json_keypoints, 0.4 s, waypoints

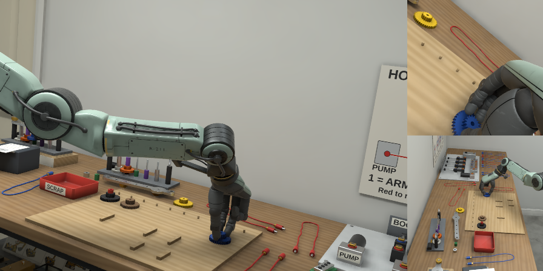R 568 -566 36, 0 0 -100, 100 5 0, 20, tips 19 34 149, 31 74 150, 8 72 150, -13 49 79. Base. Camera -389 -1023 439, 86 48 -17, 50 -86 12
{"arm": {"points": [567.7, -565.9, 156.1, 547.8, -567.0, 36.1, 587.3, -565.2, 36.1], "thumb": [19.5, 34.4, 149.1], "index": [30.8, 73.9, 149.5], "middle": [8.4, 72.2, 150.2], "ring": [-13.4, 48.6, 79.5]}, "base": [0.0, 0.0, 0.000]}

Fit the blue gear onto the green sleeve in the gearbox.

{"arm": {"points": [568.2, -565.3, 166.5, 557.9, -566.0, 46.5, 578.2, -565.1, 46.5], "thumb": [19.6, 43.1, 147.8], "index": [29.8, 68.1, 149.4], "middle": [7.5, 68.9, 148.8], "ring": [-13.4, 48.6, 75.5]}}
